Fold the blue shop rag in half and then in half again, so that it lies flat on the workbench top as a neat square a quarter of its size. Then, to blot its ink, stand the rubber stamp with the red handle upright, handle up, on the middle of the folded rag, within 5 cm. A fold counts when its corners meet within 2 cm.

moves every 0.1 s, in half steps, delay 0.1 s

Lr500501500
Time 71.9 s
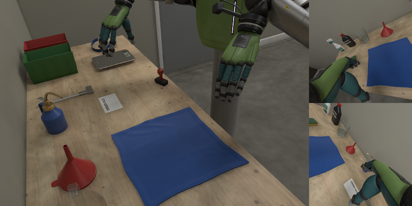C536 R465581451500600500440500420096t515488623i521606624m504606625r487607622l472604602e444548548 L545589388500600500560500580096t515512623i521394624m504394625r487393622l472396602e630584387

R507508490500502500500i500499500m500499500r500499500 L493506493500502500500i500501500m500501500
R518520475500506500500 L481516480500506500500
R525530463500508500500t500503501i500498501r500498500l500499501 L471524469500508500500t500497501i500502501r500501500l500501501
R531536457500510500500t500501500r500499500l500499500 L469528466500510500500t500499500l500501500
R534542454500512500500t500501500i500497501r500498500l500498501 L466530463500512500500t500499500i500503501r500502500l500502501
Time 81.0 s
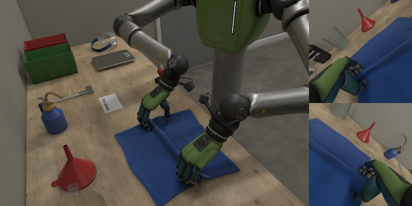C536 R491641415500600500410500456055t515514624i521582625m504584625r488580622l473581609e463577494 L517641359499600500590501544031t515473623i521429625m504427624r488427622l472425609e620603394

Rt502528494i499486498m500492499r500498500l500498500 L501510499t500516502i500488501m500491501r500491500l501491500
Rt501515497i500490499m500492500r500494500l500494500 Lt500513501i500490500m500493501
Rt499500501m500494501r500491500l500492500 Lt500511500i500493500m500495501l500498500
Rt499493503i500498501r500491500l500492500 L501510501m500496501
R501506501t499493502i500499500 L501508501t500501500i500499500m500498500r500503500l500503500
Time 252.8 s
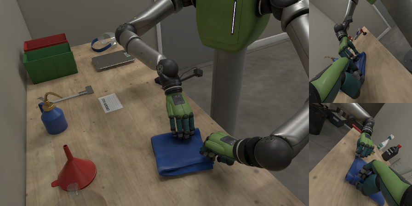C536 R516638396505598480523480405012t516535623i521561624m504563625r488559622l472561610e462588501 L532641370470594518548531418000t521456580i518456623m506457575r490460566l478461560e618602393

R500498500
R500498503r500498500l500499500 Li500503499
R498498504t500504499i500496499m500498499l500498500
R498500504
R498500504t500505499
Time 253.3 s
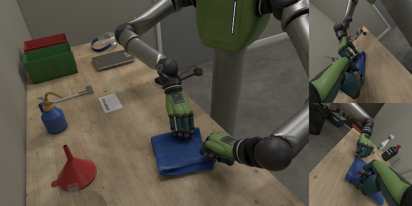C536 R516638397505598480523480405010t515536623i521560625m504562625r488557622l472559610e462588501 L532641370470594518548531418000t521456580i518459622m506457575r490460566l478461560e618602393

R500500506 Li500501499
R500500506 Li500500499
R498500504i500496499m500498500r500499500
R498500504 Li500499500
Rr500498500 Li500501500
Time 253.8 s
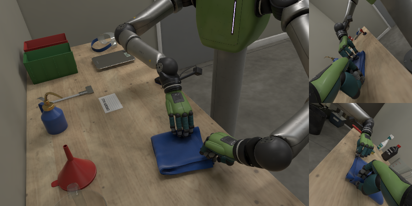C536 R516638398505598480523480405009t515536623i521560625m504561625r488557622l472558610e461588502 L532641370470594518548531418000t521456580i518458621m506457575r490460566l478461560e618602393

Rt500505499l500499500
Rm500498499 Li500502499
R499500501i499495499r500499499 Li500502499
Rt500506498 Li500502499
R500500500m500497500l500499500 Li500502499
Rr500499500 L503498497
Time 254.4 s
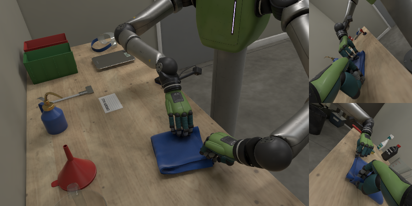C536 R515638399505598480523480405009t515537624i521560625m504561625r488556622l472557610e461588503 L532641370470594518548531418000t521456580i519460621m506457575r490460566l478461560e618602393

L506496495
Ri500495498r500498500 L506494492i499495503
L506492492i498492504
Ri500495499m500498499 L504486493i499492503
L504482493
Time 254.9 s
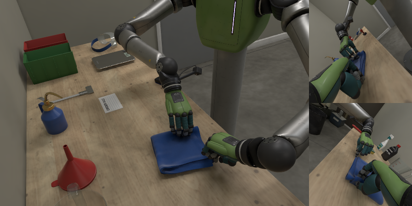C536 R516638399505598480523480405008t515536624i521559625m504560625r487554622l472556610e461588503 L534640368470594517548531418000t521456580i518454624m506457575r490460566l478461560e618601393

L502480485
Rt501507498l500499500 L501480475
Rt501506498 L498482469
L496490466i499498501
Rt500505499 L494496467
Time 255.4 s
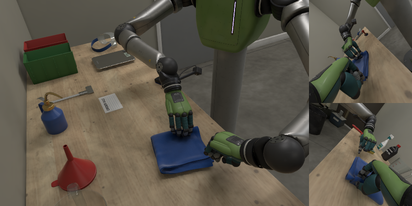C536 R516638399505598480523480405008t515536624i521559626m504560625r487554622l472556610e461588503 L534635362470594518548531418000t521456580i518454624m506457575r490460566l478461560e613598391

L495498474
Ri500496499 L498500486
hold
Rt500504499r500499500
Ri500497499
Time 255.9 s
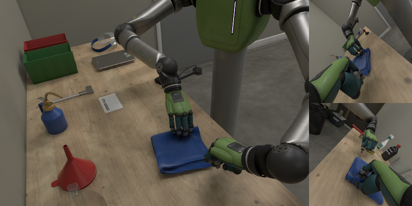C536 R516638399505598480523480405009t515535624i521559626m504560625r487554622l472555610e461588503 L533635358470594518548531418000t521456580i517453624m506457575r490460566l478461560e610596390

Rt500503499
R500500503t500502499i500498499m500499500r500501500l500502500
R498498507t500499500i500501500m500501500r500505500l500506500
R498498507t500495500i500505500m500504500r500507499l501507500
R498498507t500497500i500503500m500502500r500507500l500506500
R497498506t500493500i500507499m500506500r500509500l500509500
R497496506t500498500i500502500m500502500r500504500l500504500
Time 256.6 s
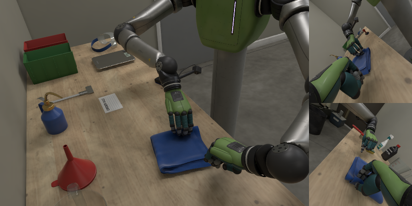C536 R515637400505598480523480405016t515531624i521562626m504562625r487561622l473563610e460588504 L533635358470594518548531418000t521456580i517453624m506457575r490460566l478461560e610596390

R498496507t500494500i500507500m500507500r500508500l500508500
R498498507t500498500i500502500m500502500r500503500l500503500
R498498507t500493500i500507500m500507500r500508500l500508500
R498498507t500498500i500501500m500501500r500502500l500502500
R500496506t500493500i500506500m500506500r500506500l500506500
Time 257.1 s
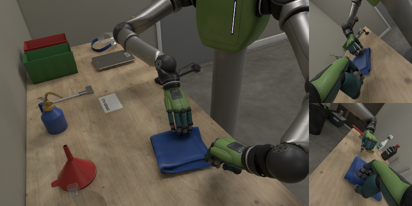C536 R515636402505598480523480405031t515524624i521570625m504570625r487571622l472573610e459588506 L533635358470594518548531418000t521456580i517453624m506457575r490460566l478461560e610596390

R500496506t500498500i500502500m500502500r500501500l500501499
R497498506t500493500i500507500m500507500r500507500l500507499
R497498506t500494500i500506500m500506500r500506500l500506500
R498492504
R501488501e496488498
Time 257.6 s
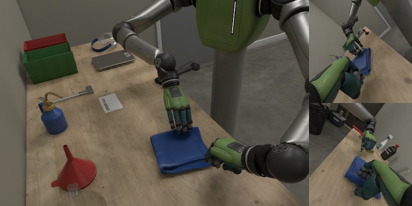C536 R514636403505598480523480405046t515517624i521577625m504577625r487578622l472580609e458588507 L533635358470594518548531418000t521456580i517453624m506457575r490460566l478461560e610596390

R500486500
R500486500
hold
R500498500
hold
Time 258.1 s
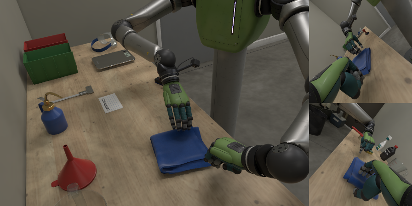C536 R514633404505598480523480405048t515515624i521579625m504579625r487579622l472581610e457586506 L533635358470594518548531418000t521456580i517453624m506457575r490460566l478461560e610596390

hold
Rt500499500i499502500m500499500
Rt500493501i498508501m500489495r500494498l501499500
Rt500484501i497518501m501474480r501477488l503483497
Rt501478500i496522499m502468461r502465468l506464483
Rt501479498i496518497m502478457r503468455l506460462
Rm501490470r502484458l503476457
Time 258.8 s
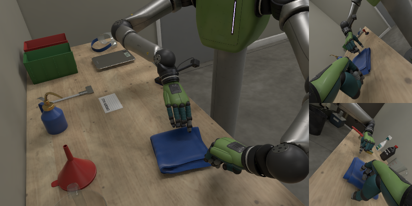C536 R514633404505598480523480405062t515497625i517600626m505548596r489549600l477554601e457586506 L533635358470594518548531418000t521456580i517453624m506457575r490460566l478461560e610596390

Rt500494498r501496476l501493469
Rm500499496l500500488
Rm500500498r500500498
Rr500500499l501500498
hold
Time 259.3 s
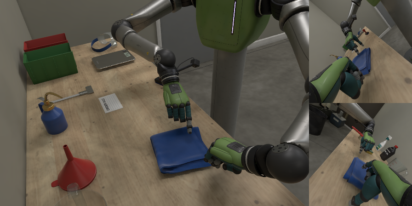C536 R514633404505598480523480405072t515488623i515605624m506543574r490540567l479539561e457586506 L533635358470594518548531418000t521456580i517453624m506457575r490460566l478461560e610596390

hold
Rl500500499
Rl500500499
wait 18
R506500500t500507502i500493502 L500500506501504501500
R513500499499502501500t500509502i500492502 L500500514501508501500
R520502498t500510501i500490501 L499500523503512503500
R524504499t500509500i500492500 L498500530504516504500
R527504500t500511500i500489500 L495502532504518504500
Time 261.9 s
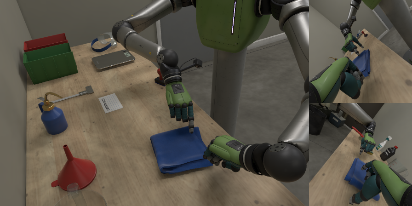C536 R517633403504598480522479405057t516497625i515595626m506543574r490540567l479539560e459587505 L533634362469593521541533415000t521456580i517453624m506457575r490460566l478461560e609597390

R527506500t499512500i499488500 L495504532503518506500
R523510501t500513500i500488500 L496504531503518506500
R517514501t500503500i500499500 L496504528504516504500
R510516499t500507500i500494500m500500498r500501498l500501498 L495506524504514504500
R506516500t500502500i500496500m501500500r500500499l500501499 L495506518503512503500
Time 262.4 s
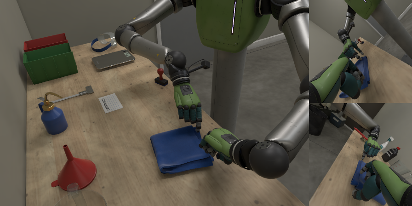C536 R523636403504598480522479405037t515511624i515583626m506543574r490540566l479539560e462591503 L532635370469591529525537411000t521456580i517453624m506457575r490460566l478461560e607600392

R501516501t500503500i500495500 L498506510
R500516500t500499500m500500501r500500501l500500501 L498506504
R499514499t500505499i500494499m500500499r500500499l500500499 L499506501
R500510500t500501500i500499500m499500500r500500501l500500501 L500504500
Rt500503500i500497500r499500500l501500500
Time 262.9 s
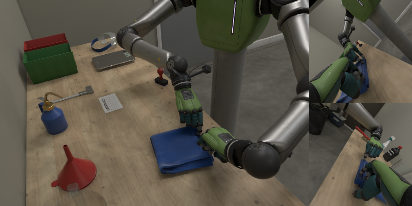C536 R524640403504598480522479405029t515516624i515575625m506543574r490540565l478539559e462593503 L531637373469590531521538410000t521456580i517453624m506457575r490460566l478461560e606600392

Rt500499500i500503500m500500501r500500501
Rt500499500i500502500
hold
Rt500500501i500500501
R500500497t500504500i500495500m500500499r500500499
Rt500507499i500493499m500500497r500500497l500500497
R500500494t501510499i501491499
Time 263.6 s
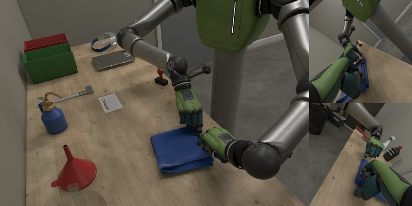C536 R524640403504598480522479405024t515520624i515573625m506543573r490540565l479539559e463593503 L531637372469590531521538410000t521456580i517453624m506457575r490460566l478461560e606600392

Rt500506499m500500497r500500497
R502498496t500506499i500494499m500500497r500500497l500500498
R502498496t499499501i499501501m500500503r500500503l500500503
R500500494t500500501i500499500r500500503l500500503
R502500496t500504500i500494499m500500501r500501501l500500501
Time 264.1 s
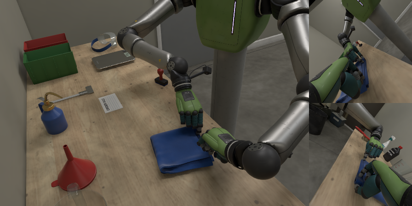C536 R524640402504598480522479405016t515525624i515569625m506543573r490540565l479539559e463593502 L531637372469590531521538410000t521456580i517453624m506457575r490460566l478461560e606600392

R502498496t501508499i501491498m500500497r500500497l501500497
R502498496l501500497
R502498496t500505499i500495499m500500497r500500497l501501498
Rt500504499m500500497r500500497l500500498
R500500497i500497500m500500497l500500498
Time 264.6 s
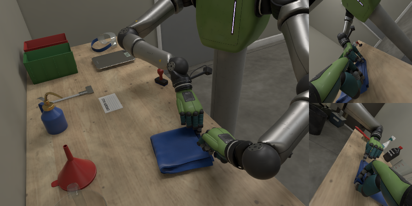C536 R524639401504598480522479405002t516534623i516559623m507543568r491540561l479540555e464593501 L531637372469590531521538410000t521456580i517453624m506457575r490460566l478461560e606600392

R500500494m500500497r500500497l500500498
Rt500502500i500497500m500500497l500501498
R502498496t500503500m500500497r499501498l500501498
R500498494i500497500m500501498l500501498
R500498494t500504499i501496499r500501499
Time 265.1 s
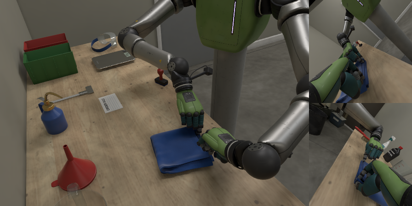C536 R525639400504598480522479405000t516535623i516558624m507543564r490541558l479541552e464592500 L531637372469590531521538410000t521456580i517453624m506457575r490460566l478461560e606600392

R502500496t500504499i501495499m500501499r500501499l500501499e499492496
Rt500504499m500501499
R501500499r500501499
Rt500504499r500501499
Ri500495498
Rt500504499r499501499
R501500499
hold
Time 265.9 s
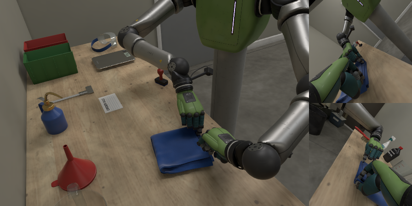C536 R525639399504598480522479405000t516536623i516557624m507545563r490542556l478542551e464591499 L531637372469590531521538410000t521456580i517453624m506457575r490460566l478461560e606600392

Rr500501500
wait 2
L500502500
L501506501
L503508500
L503508500
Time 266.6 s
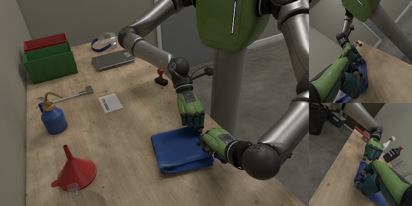C536 R525639399504598480522479405000t516536623i516557624m507545563r490543556l478542551e464591499 L531638373469590531521538410000t521456580i517453624m506457575r490460566l478461560e606601392

L501510501
L501510501
L500508500
L500506500
L500504500
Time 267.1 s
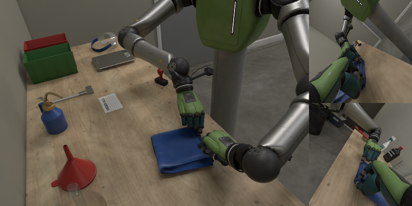C536 R525639399504598480522479405000t516536623i516557624m507545563r490543556l478542551e464591499 L532640373469590531521538410000t521456580i517453624m506457575r490460566l478461560e606602393

L500504500i500498501
hold
hold
L500502500
L499504499
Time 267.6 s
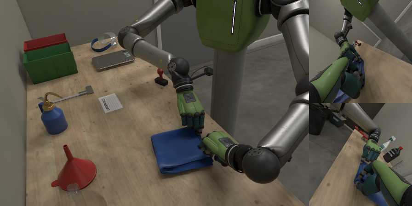C536 R525639399504598480522479405000t516536623i516557624m507545563r490543556l478542551e464591499 L532641373469590531521538410000t521456580i517452625m506457575r490460566l478461560e606602393

hold
L500502500
Li499500500
L500504500
L500500500
Li500501500
hold
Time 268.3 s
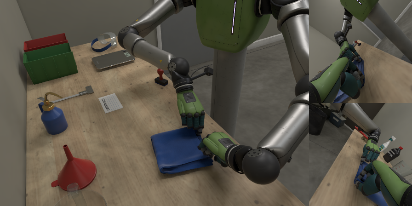C536 R525639399504598480522479405000t516536623i516557624m507545563r490543556l478542551e464591499 L532641373469590531521538410000t521456580i517451625m506457575r490460566l478461560e606602393

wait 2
Li500501500
hold
R500498500
R500498503 Li500501500
R498498504
R498498504
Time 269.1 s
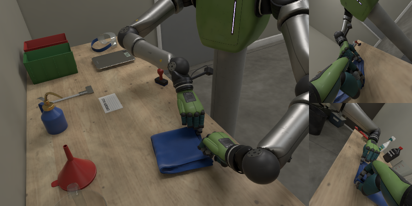C536 R525639399504598480522479405000t516536623i516557624m507545563r490543556l478542551e464591499 L532641373469590531521538410000t521456580i517452624m506457575r490460566l478461560e606602393

R498498504
R498500504
R498500504
R498500504
R498500504
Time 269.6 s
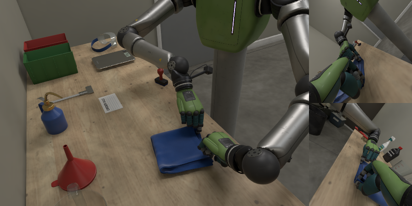C536 R525638400504598479522479405000t516537623i516557624m507545563r490543556l478542551e464591500 L532641373469590531521538410000t521456580i517452625m506457575r490460566l478461560e606602393

R498502504
hold
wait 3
R500500503
hold
R498500504
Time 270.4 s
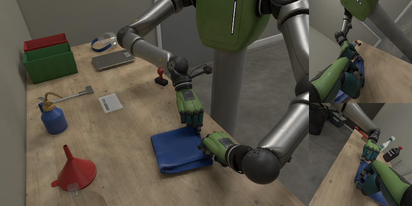C536 R524639401504598480522479405000t516537623i516557624m507545563r490543556l478542551e463591501 L532641373469590531521538410000t521456580i517452625m506457575r490460566l478461560e606602393

R498500504
R500500506
hold
R500500503
hold
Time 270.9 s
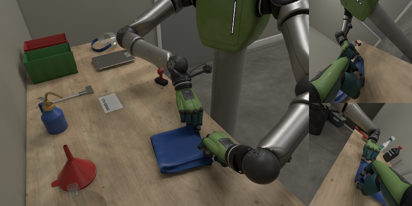C536 R524639402504598480522479405000t516537623i516557624m507545563r490543556l478542551e463592502 L532641373469590531521538410000t521456580i517452625m506457575r490460566l478461560e606602393

R499500501
hold
hold
L500496500
L501492501
L503484500
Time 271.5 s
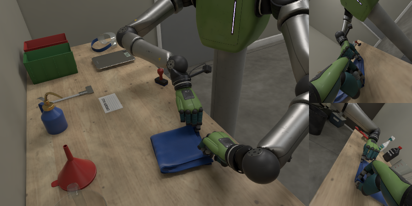C536 R524639403504598480522479405000t516537623i516557624m507545563r490543556l478542551e462592502 L532640373469590531521538410000t521456580i517452624m506457575r490460566l478461560e606602393

L503478500
L500474497496496498500i500499500
L496472493490492495500
L493474490483490494500i500499500
L491478487480488494500i500501500
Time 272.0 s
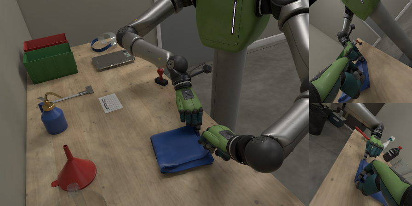C536 R524639402504598480522479405000t516537623i516557624m507545563r490543556l478542551e462592502 L531634371471593523527531409000t521456580i517452624m506457575r490460566l478461560e610599391

L491484484480488494500i500502499
L489488485482488492500i500501500
L490492490483488494500i500499500
L493496493486490494500i500499500
hold
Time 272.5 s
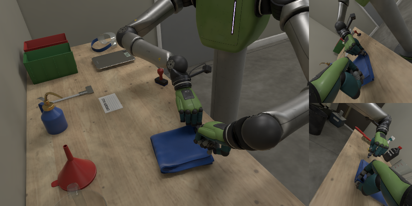C536 R524639403504598480522479405000t516537623i516557624m507545563r490543556l478542551e462592502 L529631367476597504538513409000t521456580i518454624m506457575r490460566l478461560e612597390

L499498499497498500500i500498501
Li500498501
L500500500
Li500498500
Lt499500508i498491502
Lt498507528i497472505
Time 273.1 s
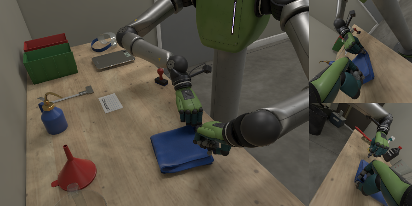C536 R524639403504598480522479405000t516537623i516557624m507545563r490543556l478542551e462592502 L529631367476597502539512409000t521456580i518453624m506457575r490460566l478461560e613597390

Lt495531542i497456503
Lt495554535i499449498l501500500
Lt496549517i500464495
Lt498528501
Lt499510498
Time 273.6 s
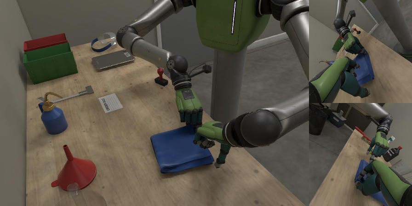C536 R524639403504598480522479405000t516537623i516557624m507545563r490543556l478542551e462592502 L529631367476597503539512409064t515506625i515398625m506457575r490460566l478461560e613597390

Lt500504499
hold
Lt500497501i500503501
L499502501t500495501i500505501
L498502504499500499500t500492501i500507501
L497504508t500489501i500510501
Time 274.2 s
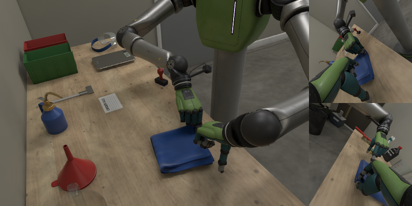C536 R524639402504598480522479405000t516537623i516557624m507545563r490543556l478542551e462592502 L529631367476597502539512409065t515508624i515399625m506457575r490460566l479461560e613597390

L497504508t500488500i500508500
L495506510t500489500i500511500
L497506511t500490500i500512500
L495508513t500489500i500513500
L497510511t500489500i500513500
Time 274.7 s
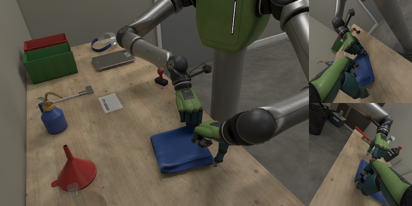C536 R524639403504598480522479405000t516537623i516557624m507545563r490543556l478542551e462592502 L528632370477597502539511409041t515492625i515415625m506457575r490460566l479461560e613598391

L495510510t500490500i500512500
L497510508t500491500i500507500
L497512506t500492500i500505500
L500512503t500501500
L501510501t500497499i500509499m500500498r500500498l500500498
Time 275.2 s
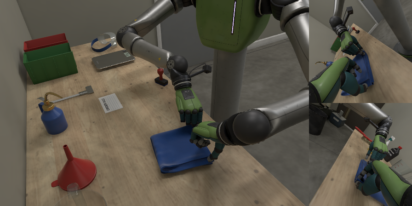C536 R524639403504598480522479405000t516537623i516557624m507545563r490543556l478542551e462592502 L527635372477597502539511409020t515477625i515428625m506457575r490460566l479461560e613600392

L500510500t500499500i500501500m500499500r501500500l501500500
L499508499t500493499i500504499m500500499r500500499l500500499
L500508500t500499500i500498500m500500501r500500501l500500501
Lt500499500
hold
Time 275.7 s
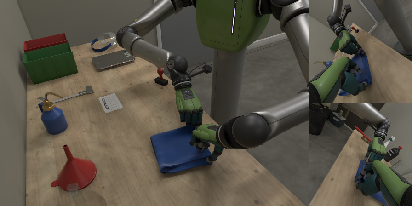C536 R524639403504598480522479405000t516537623i516557624m507545563r490543556l478542551e462592502 L527638372476597502539511409015t515475624i516432625m506457574r490460565l478461559e613601392

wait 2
L499500501t500499500
L497500503501500501500t500495499i500504499m500500499r500500499l501500499
L498500504500500500500t500491498i500507499m500500497r500500497l501500497
L498498504496500498500
L497498506489500494500i500505499m500500497r500500497
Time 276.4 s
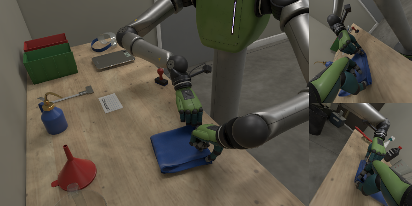C536 R524639402504598480522479405000t516537623i516557624m507545563r490543556l478542551e462592502 L527638373476597502539511409008t515469623i516436624m506457572r490460564l479461558e614601392

L498498507482500492500t500496499i500504499m500500497r500500497l501499497
L497496508481500491500m500500497
L497496508482500492500m500500497r500500497e504486493
L498498504487500495500t500498500i500502500m500500497r500500497l500500498
Lm500500497l500500498
